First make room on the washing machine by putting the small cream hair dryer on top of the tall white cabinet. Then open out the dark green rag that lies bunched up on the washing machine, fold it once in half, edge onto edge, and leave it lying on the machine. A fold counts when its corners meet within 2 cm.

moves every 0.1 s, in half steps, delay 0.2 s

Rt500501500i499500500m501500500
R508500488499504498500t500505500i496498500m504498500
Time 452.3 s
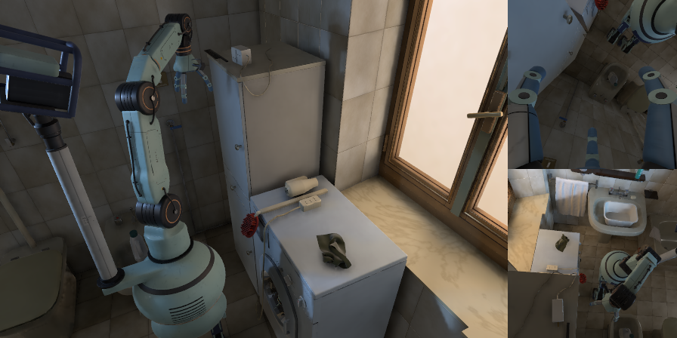C534 R430614561499600500407499463142t500418647i571541647m429541647e405589488

R523502467497508495500
R537502442496514493500t500504500i496498500m504498500
R549504423495518490500t500503500i497498500m503498500
R552510413495522490500t500503500i497498500m503498500
R552516407493522488500t500499500i499499500m501499500
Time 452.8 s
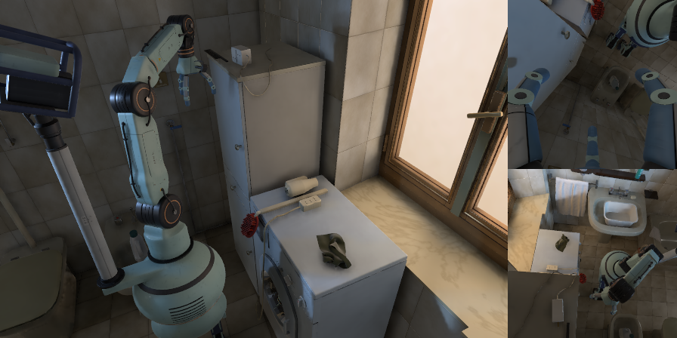C534 R437615550504600497404503472135t500424647i565538647m435538647e402588480

R548520404491522487500t500507502i489494503m511494503
R543524402491522487500t500501500i500500499m500500499
R540530404493522488500t500507501i491495501m509495501
R538536405494520486500t500498499i503502499m497502499
R536542404492520485500t500498499i504502499m496502499
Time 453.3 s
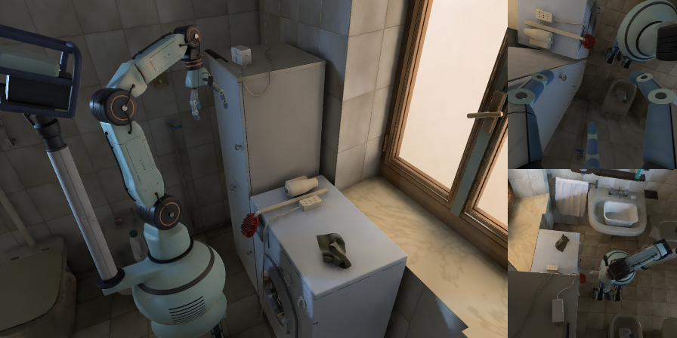C534 R450621525513599490401512492122t500429648i559534648m441534648e391587467

R533548407491518487500
R530556415491512487500
R523548440495506488500
R510522474
hold
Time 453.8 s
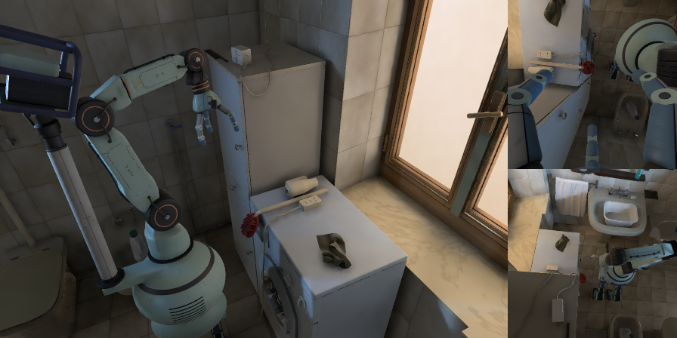C534 R458634502522596483403523504128t500427647i562536647m438536647e378591461

hold
R500500500498500499500
hold
hold
R511510505502496499500
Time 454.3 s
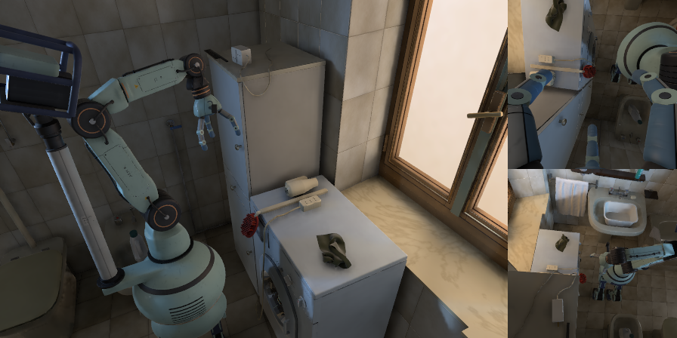C534 R459635501523596482403524504129t500427647i562536647m437536647e377591461

R528526513506490494500
R544544522507482490500
R556558528510476486500
R563566532512474483500
R565566533512474481500
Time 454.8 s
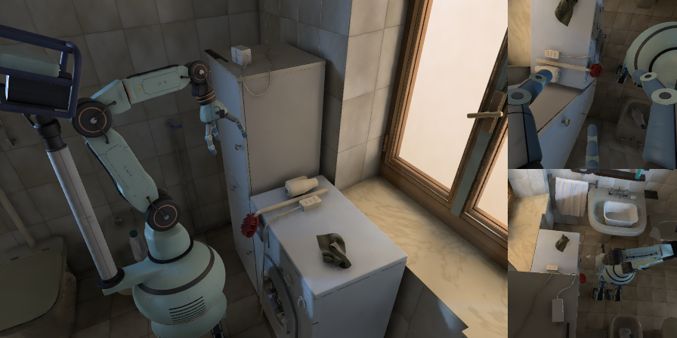C534 R468643506530595491405530494129t500427647i563536647m437536647e378590462

R565566535513474479500
R567564535513476477500
R565560535513478477500
R563554534514480475500
R560546535515484473500
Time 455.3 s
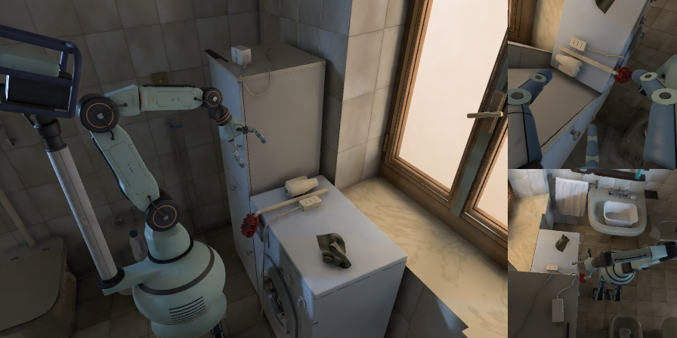C534 R486661516547588509415548478129t500427647i563536647m437536647e384589467

R558538537517488472500
R556534536517490472500
R555536533517490472500
R551542530515492473500
R548548527514494475500
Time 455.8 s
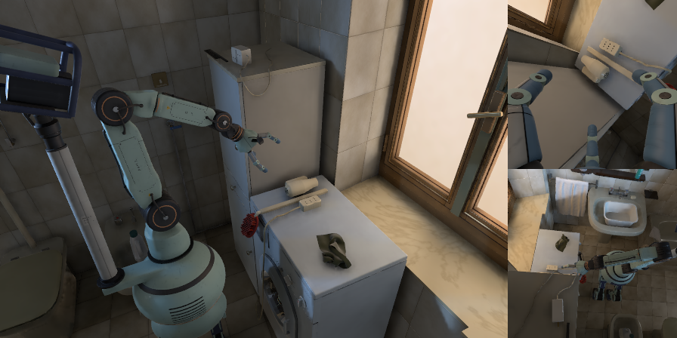C534 R503671526564572527432570477129t500427647i563536647m437536647e393588473

R542554526513494477500
R539558522511496478500
R534560519509498478500
R531564516508498480500
R525560514508498481500
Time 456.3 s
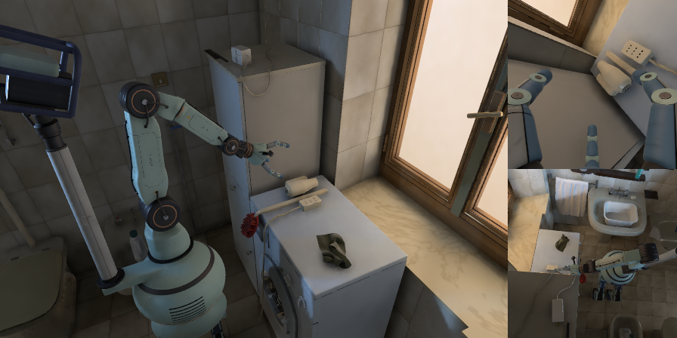C534 R515685532576554536449584482129t500427647i563536647m437536647e412589485

R517554512507498483500
R510536507506500487500
R503516503
hold
hold
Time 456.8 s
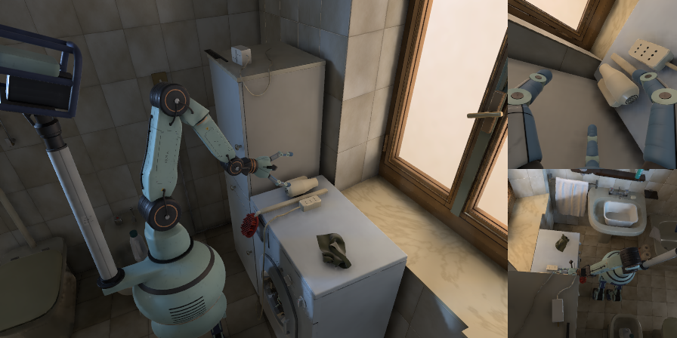C534 R519696535582542539460590486129t500427647i563536647m437536647e427595496

R502502501
R514512509
R527524515
R536534519500502500500
R539536522
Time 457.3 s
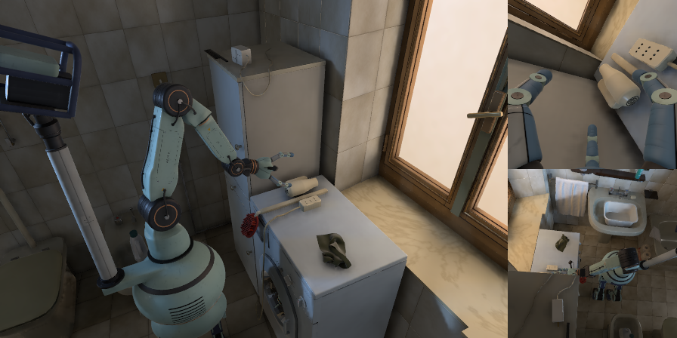C534 R522699537582542539460591486129t500427647i563536647m437536647e431597499

R541538523500502500500
R539538522500502500500
R532534518500502500500
R523528513500502500500
R516522509
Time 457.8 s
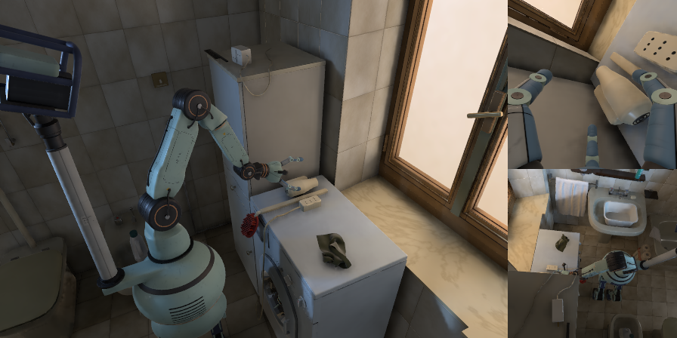C534 R532709543583543537459590487129t500427647i563536647m437536647e443605507

R510520507
R506518506
R507518504
R505520504
R505520504
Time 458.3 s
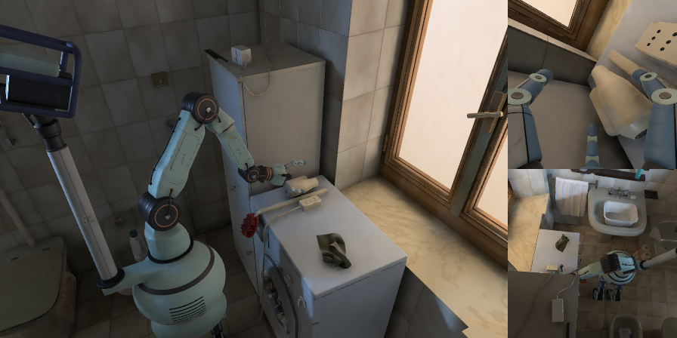C534 R535715544583543537459590487129t500427647i563536647m437536647e448610510

R505518504
R506518502
R504512501
hold
hold
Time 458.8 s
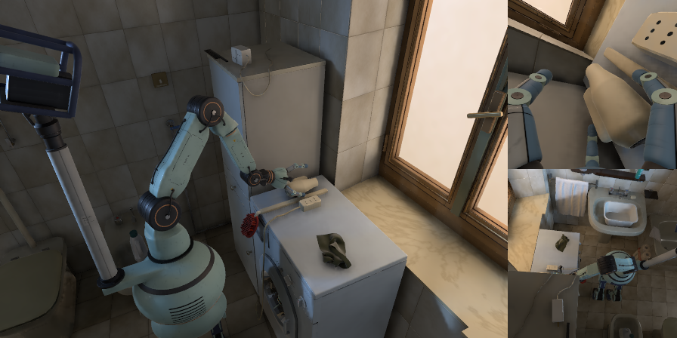C534 R537719545583542537459590487129t500427647i563536647m437536647e451614512

Rt500507500i496499500m504498500
hold
Ri496498500
Ri496498500m504498500
Ri496498500m504498500
Rt500501500i496498500m504498500
Rt500502500i496498500m504498500
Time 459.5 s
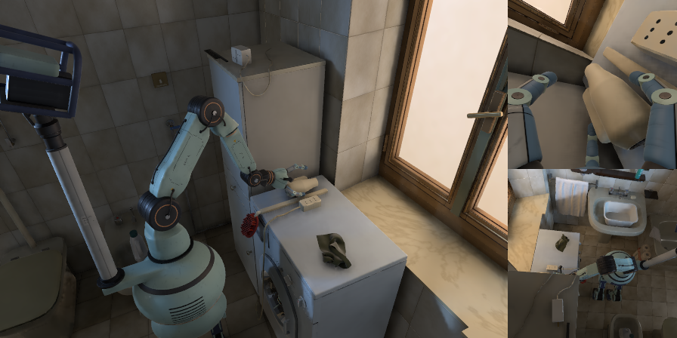C534 R537719545583542537459590487114t500434647i556533647m444533647e451614512

Rt500503500i496498500m504498500
Rt500503500i496497500m499500500
Rt500503500i496497500
Rt500503500i501500500
Rt500503500
Rt500501500i495497500m505498500
Rt500512500i481489499m519489500
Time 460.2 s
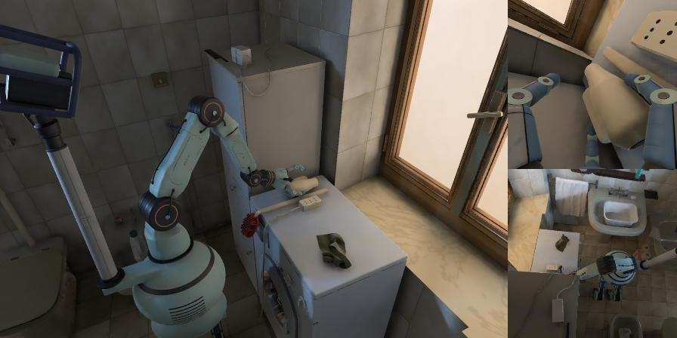C534 R537719545583542537459590487108t500440647i553531647m444532647e451614512

Rt500524498i466480494m534481496
Rt500532495i456476488m545475491
Rt500522495m544479490
Rt500509498
Rt500500501
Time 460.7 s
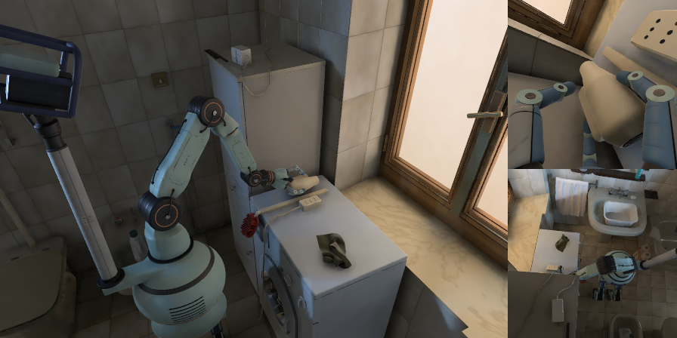C534 R537719545583543537459590487075t500472643i550514646m447518647e451614512

Rm544489491
hold
hold
Rt500501499
hold
hold
Rt500499500
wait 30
R500496500
R499484502e500484500
R499466502e502466499
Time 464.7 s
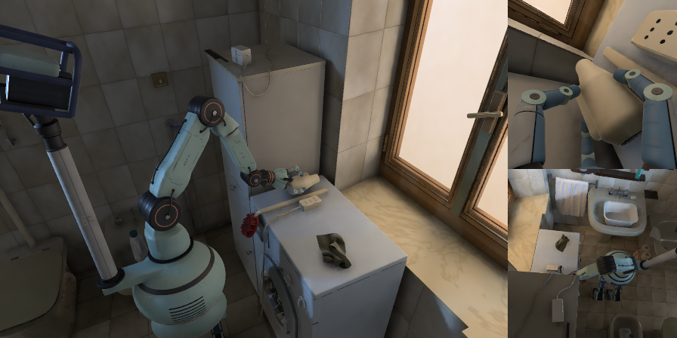C534 R537719545583543537459590487074t500472643i550513646m447517647e451613512

R497452503e503452497
R497448503502500501500e501448496
R499446502e502448494
R500454500e506452495
R501464498e513458498
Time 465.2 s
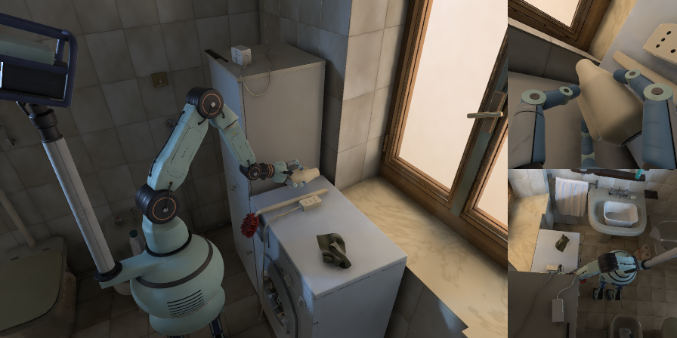C534 R537708546583542537459590488074t500472643i550513646m447516647e451601511

R500478494e523468501
R502492494
R501500496
hold
hold
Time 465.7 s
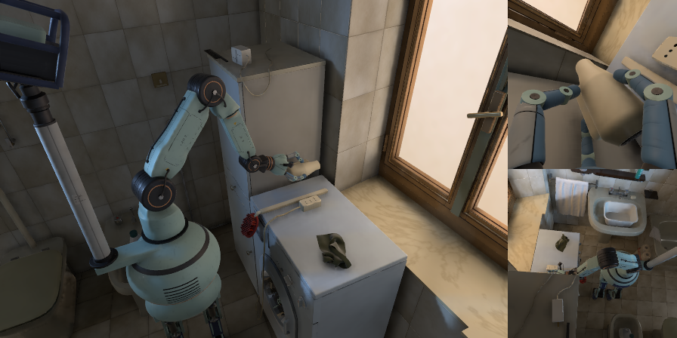C534 R537702546583543537459590488074t500472643i550513646m447516647e455595511

hold
hold
hold
hold
hold
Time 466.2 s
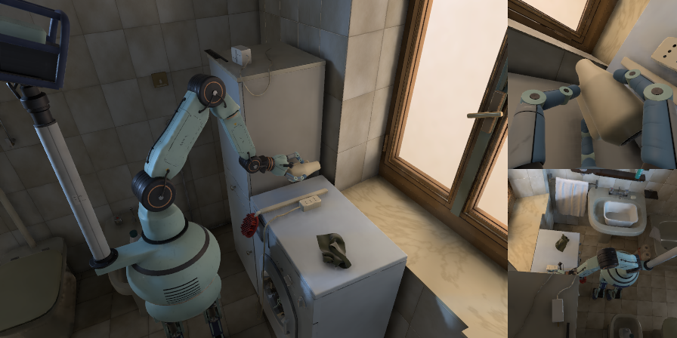C534 R537702545583542537459590488074t500472643i550513646m447516647e455595511

hold
hold
hold
hold
hold
hold
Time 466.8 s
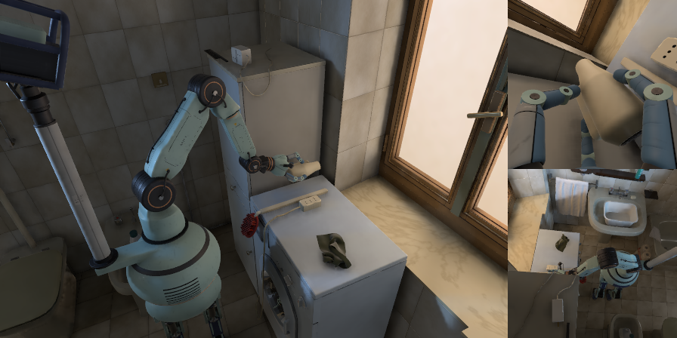C534 R537702545583542537459590488074t500472643i550513646m447516647e454595511

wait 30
R502472494500498500500
R505442489501496498500
R509420484501496498500
R510414482501496498500
R508412475500498500500
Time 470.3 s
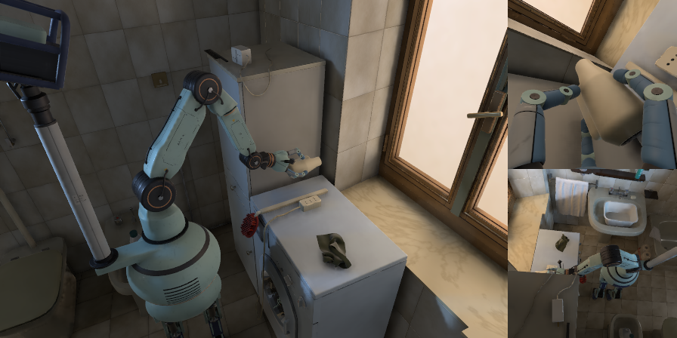C534 R538691543582542539460591487074t500472643i550513646m447516647e449588505

R507412471497500503500
R509406469494504506500
R515402473495508509500
R522394484496508507500
R525392493497508503500
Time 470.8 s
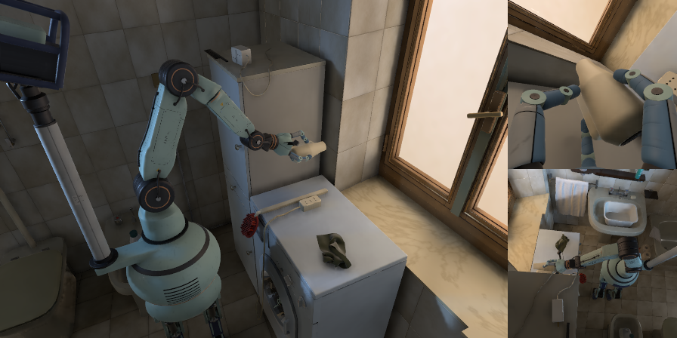C534 R541667536581546537456589486074t500472643i550513646m447516647e434576492

R525392501
R522390505500504500500
R518390503501504498500
R516390503501504498500
R511390504
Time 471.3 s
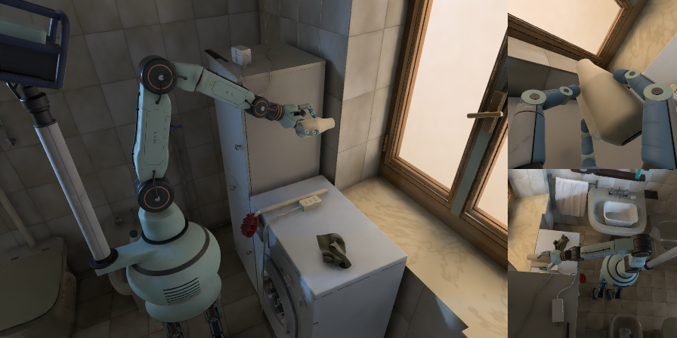C534 R547637536582548532454588487074t500472643i550513646m447516647e422571486

R507390504501502496500
R503388503
R501390504501502496500
R497390503502502499500
R493390504
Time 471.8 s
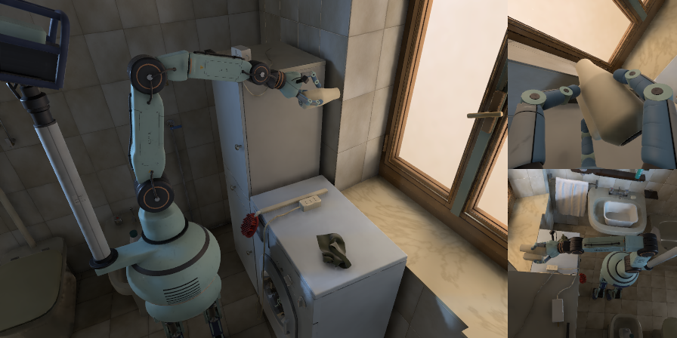C534 R548608537583546531455589488074t500472643i550513646m447516647e417570484

R489390509
R488392517501500498500
R491400535501498498500
R494408555500496500500
R492422575500494500500
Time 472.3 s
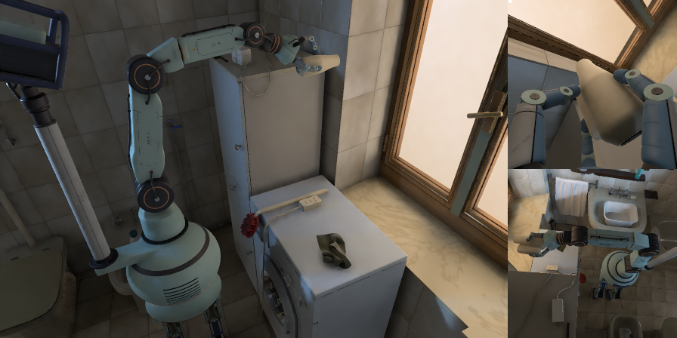C534 R546579541583546531455589489074t500472643i550513646m447516647e418570484

R489442584500494500500
R488474588499494502500
R486504586499494504500
R490526572499494504500
R490536560499496504500
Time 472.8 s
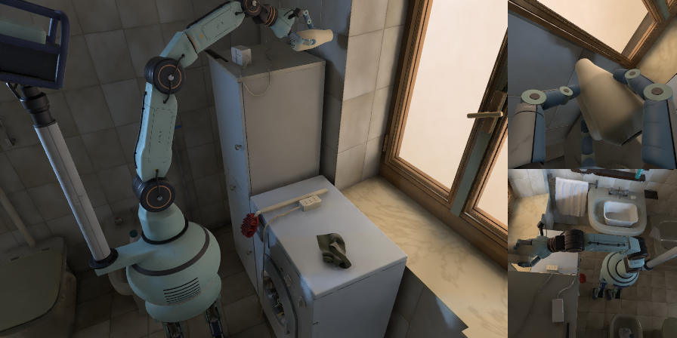C534 R543568563580549535454587485074t500472643i550512646m447516647e429575495

R486538552499498504500
R483536555
R480532559500500500500
R476528558
R474522551
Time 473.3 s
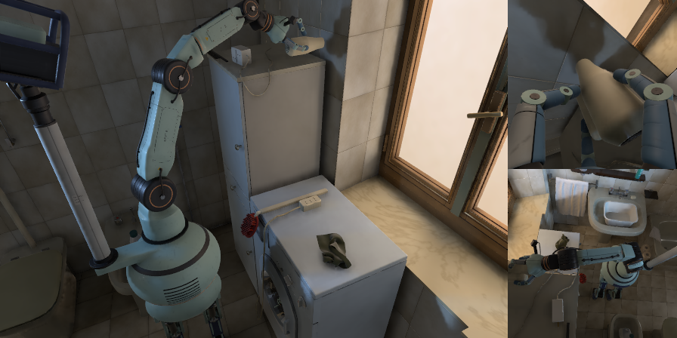C534 R539578579579551535452586484074t500472643i550512646m447516647e431578502

R477512541502500499500
R484506524
R493502508501500498500
hold
hold
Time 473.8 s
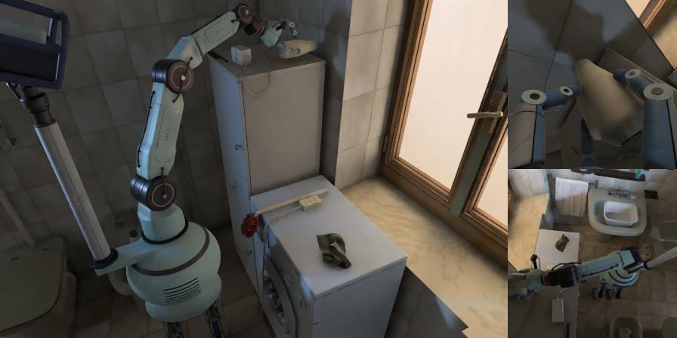C534 R534581588579550535452587484074t500472643i550512646m447516647e430579505

hold
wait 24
R500500500
R500504500
R500508500
R498510499
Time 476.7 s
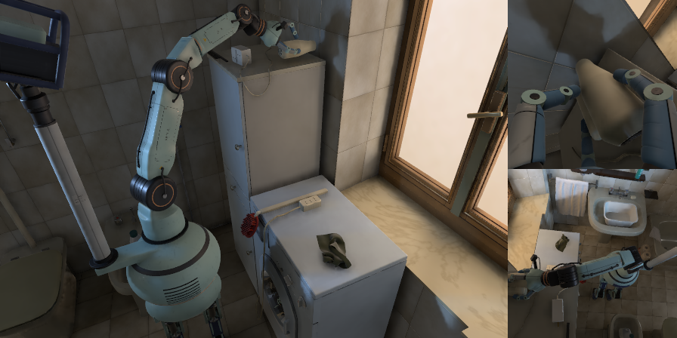C534 R534582588579550535452587484074t500472643i550512646m447516647e430579505

R498510499
R500510500
R500510500
R500510500
R498510499
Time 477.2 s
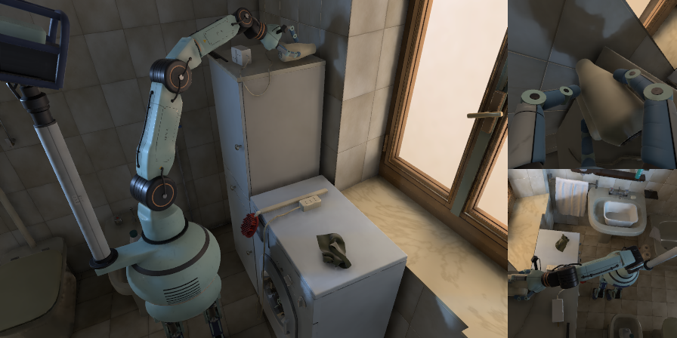C534 R534585588579550535452587484074t500472643i550512646m447516647e429579504

R498510499
R498510499
R500514500
R500500500
Rt500501500
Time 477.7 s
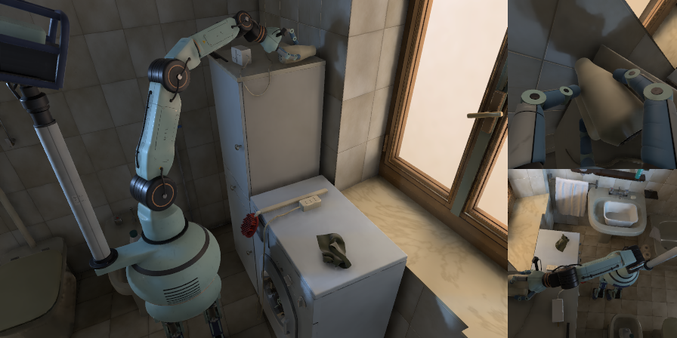C534 R534587588579549535453587485073t500471643i550510645m447512646e428578504

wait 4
Rt500500501i459492490m542492491
Rt500501500i481493498m519493499
Rt500500499i500500501m500500501
Rt500498499i502502500m498502500
Rt500495500i503503500m497503500
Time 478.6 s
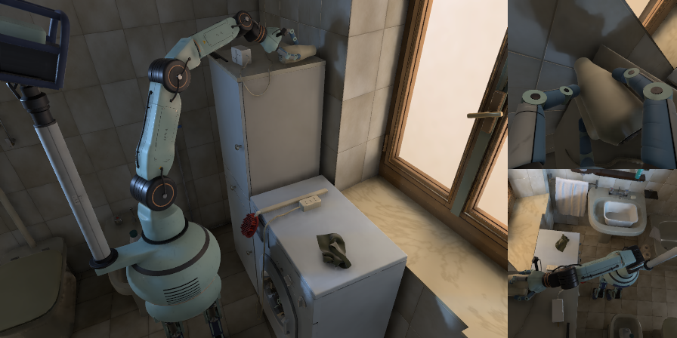C534 R534587588579550535452587485075t500471643i551510646m446512646e428578504

R502500501t500480503i507509500m492509500
Rt500470503i514520500m484521500
Rt500473502i509517500m491520500
Rt500482501i500511500m500511499
Ri495505500m507503499
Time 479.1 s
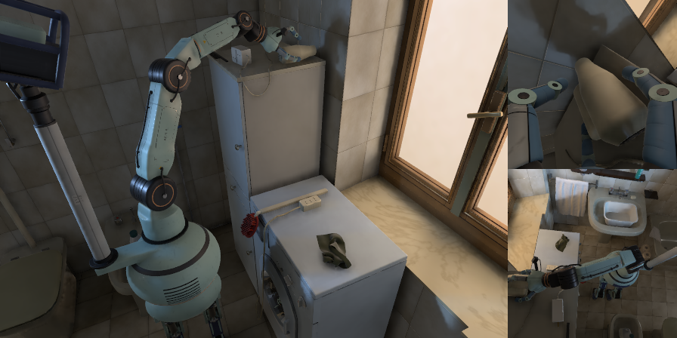C534 R534587588579550535453587485118t500442646i563528646m432531647e428578504

Rt500496500m508499499
Rm505500500
hold
hold
R489478496
R478456491
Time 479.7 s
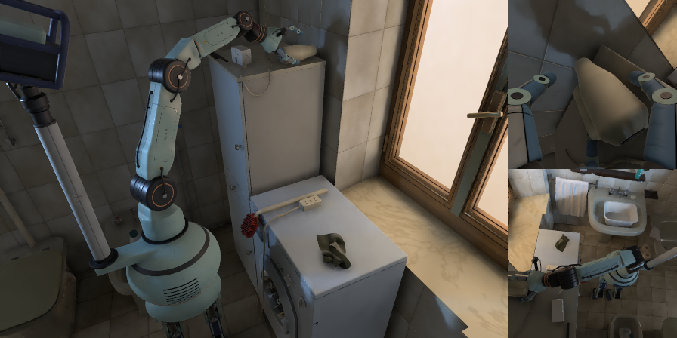C534 R534587588579550535453587485118t500433647i559533646m441533647e428578504

R471444485
R469446478
R469452465501500504500
R472466449501498509500
R482482423504498516500
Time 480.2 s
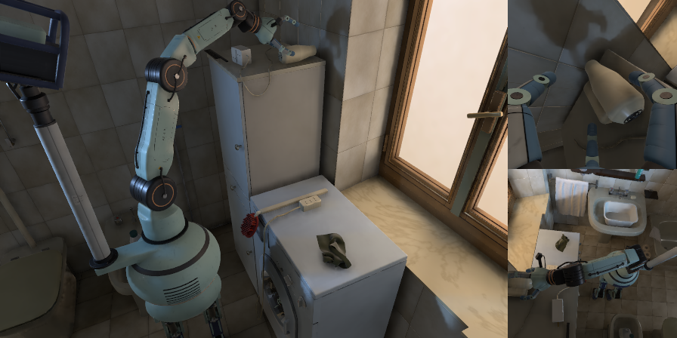C534 R528575584579550535452587484118t500433647i558533646m442533647e425576501

R493500400506500523500
R500508391509502526500
R500514391511504526500
R501516394514506523500
R506520393514508521500t500505500i494497500m505497500
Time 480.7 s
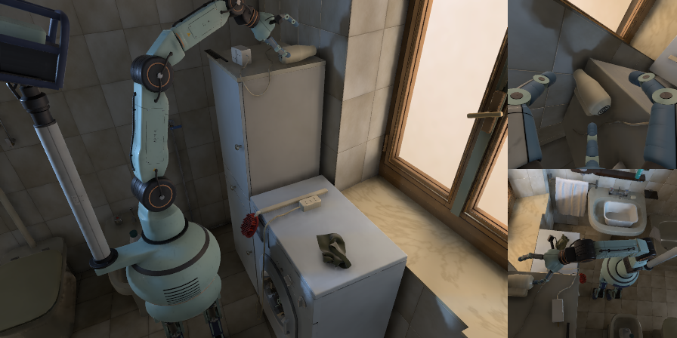C534 R524573560569561539438578490118t500433647i558533646m442533647e417570487

R515526398511512518500t500511500i489494500m510494500
R524532403506518514500i489494500m510494500
R531540407502522513500t500507500i495497500m504498500
R531544411500524515500t500504500i497498500m504498500
R533550412500526515500t500500501i489494500m511494500
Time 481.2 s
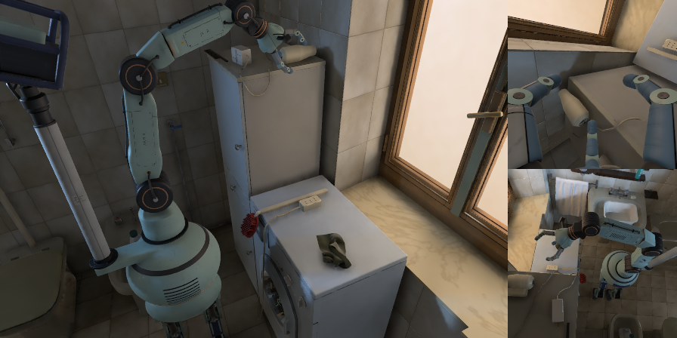C534 R528581533563567539426567505096t500443647i548527646m451528647e412569480

R533552412504530516500t500498500i498499500m503499500
R527554418505532516500t500502500i501501500
R523554424507532517500m497502500
R522554429507532517500
R522552436509532517500
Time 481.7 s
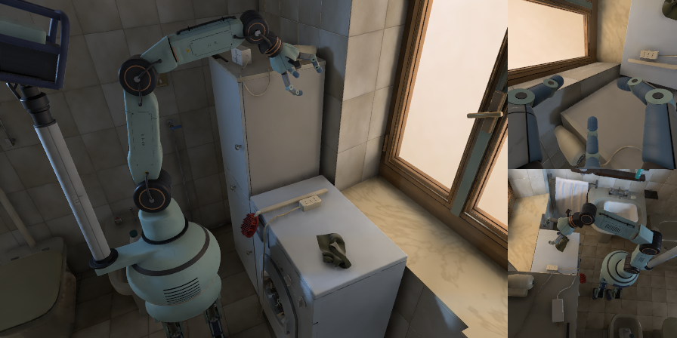C534 R536595509561575526421554528089t500446647i545526646m455526647e416569478

R518554441510532516500
R516554446510530516500
R514552448512530516500
R513552452512532516500
R512554455510532516500
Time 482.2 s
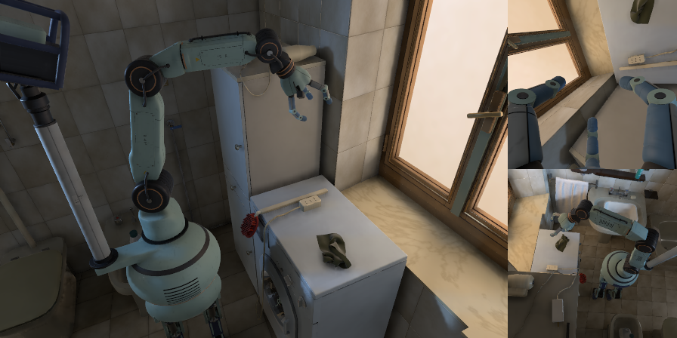C534 R541609492554582517426538555089t500447647i546526646m455526647e422570477

R511556457510532516500
R511556457510532516500
R512554462510532516500
R509556465510532516500
R509558465510532514500
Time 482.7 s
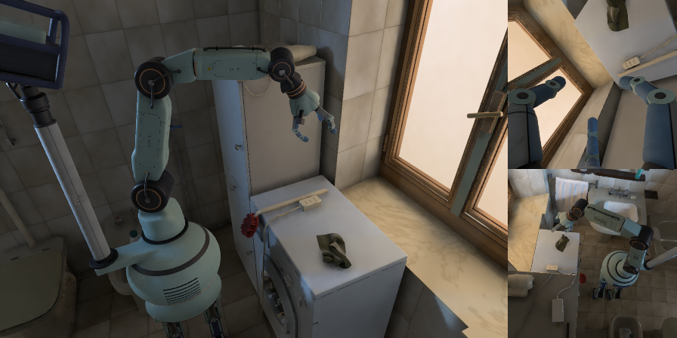C534 R544624480546588511442521579089t500447647i546526646m455526647e430571475

R506558466510532514500
R506558468508532515500
R505558470508532515500
R504558474508532515500
R502560473508532515500
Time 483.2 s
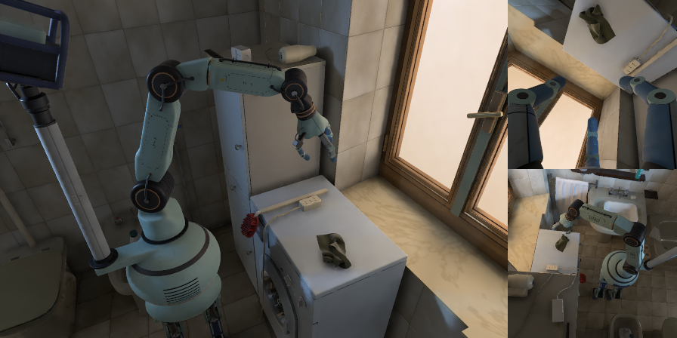C534 R546640471535593507467506594089t500447647i546526646m455526647e438574473

R502562473506532514500
R499562475506532514500
R499562477506534514500
R498564479504534514500
R496566480504534514500
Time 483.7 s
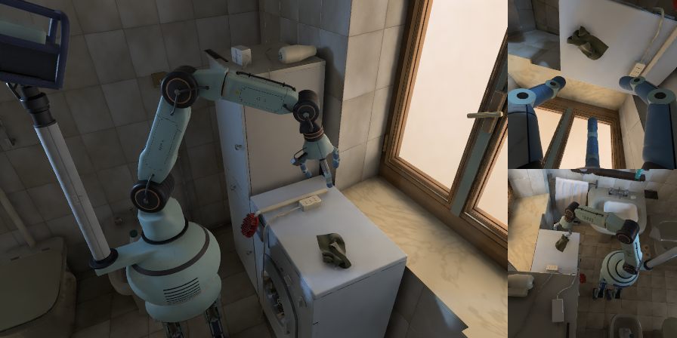C534 R546657463524597504497496600089t500447647i546526646m455526647e448578471

R494566479504534514500
R493566481502534515500
R493564483500532515500
R493564483500532515500
R492560485500530513500
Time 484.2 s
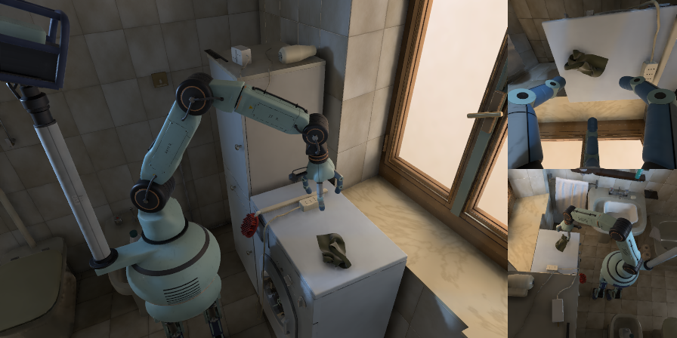C534 R544675458511599502530495595089t500447647i546526646m455526647e458584469

R491554489501526511500
R492540491500520508500
R494526494498514506500
R497514497
R498504499500502500500
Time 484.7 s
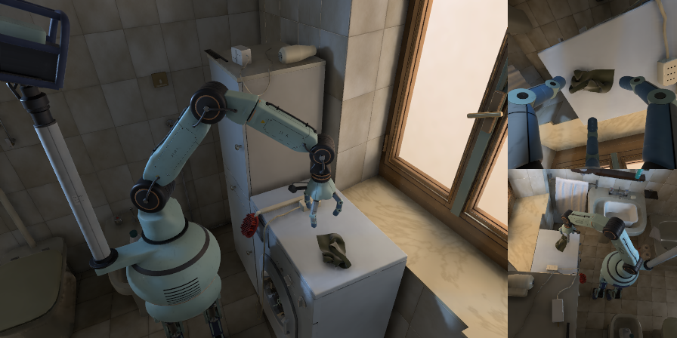C534 R542689455501600500552500586089t500447647i546526646m455526647e464589467

R500500500
hold
R502502501t500506500i495497500m505497500
R506516506500494500500t500512500i489494500m510494500
R512534514500488500500t500512500m510494500
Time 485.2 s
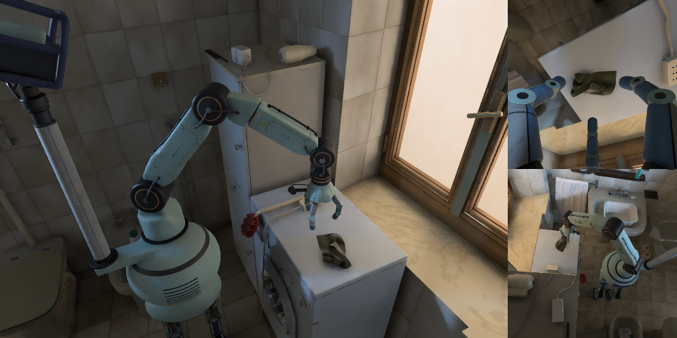C534 R541690454500600500553500585087t500449647i545526646m455526647e465589467

R520552523500482500500t500512500i490494500m510494500
R525566529500478500500t500512500i490494500m511494500
R528578532500474500500t500502500i499499500m502499500
R529580534500472500500t500510497i488493497m512493496
R528574532500474500500t500504500i496498500m504497500
